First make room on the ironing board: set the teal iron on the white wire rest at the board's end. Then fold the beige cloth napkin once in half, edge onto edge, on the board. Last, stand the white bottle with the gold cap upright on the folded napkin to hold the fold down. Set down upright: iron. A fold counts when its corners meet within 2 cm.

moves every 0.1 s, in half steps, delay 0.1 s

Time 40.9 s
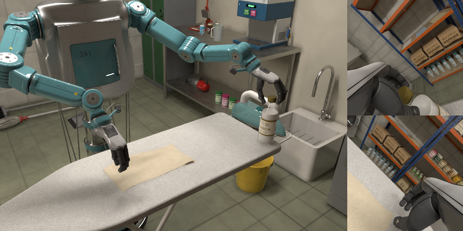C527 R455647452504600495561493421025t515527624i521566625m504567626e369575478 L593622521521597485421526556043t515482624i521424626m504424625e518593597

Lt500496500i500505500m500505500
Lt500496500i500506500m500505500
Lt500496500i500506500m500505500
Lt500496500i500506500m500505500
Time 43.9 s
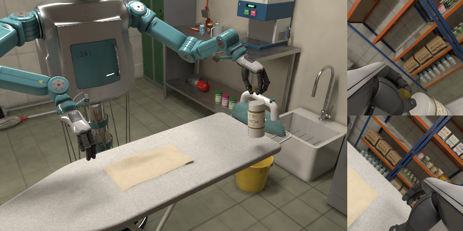C527 R426636455510599486559483421060t515509624i521584625m504584626e340570477 L572609513518597485430524567015t517468624i521441624m504435625e518593599

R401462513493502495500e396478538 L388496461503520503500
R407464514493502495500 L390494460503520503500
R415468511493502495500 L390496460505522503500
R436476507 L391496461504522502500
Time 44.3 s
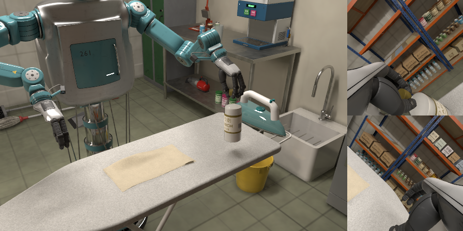C527 R407628458514597481557476421060t515509624i521584626m504584626e318565484 L549609505514598484440521578015t517469624i521442624m504436625e514597596

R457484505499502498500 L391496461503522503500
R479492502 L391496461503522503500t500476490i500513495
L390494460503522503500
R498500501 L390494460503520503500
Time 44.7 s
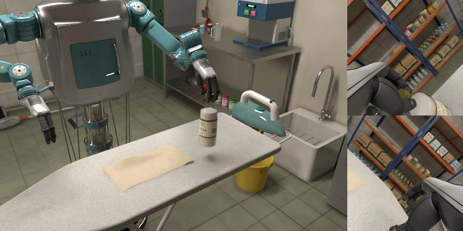C527 R399625459515597479556474421060t515509624i521584626m504584626e307563491 L526609497510598485453518587015t517469624i521442624m504436626e510600590

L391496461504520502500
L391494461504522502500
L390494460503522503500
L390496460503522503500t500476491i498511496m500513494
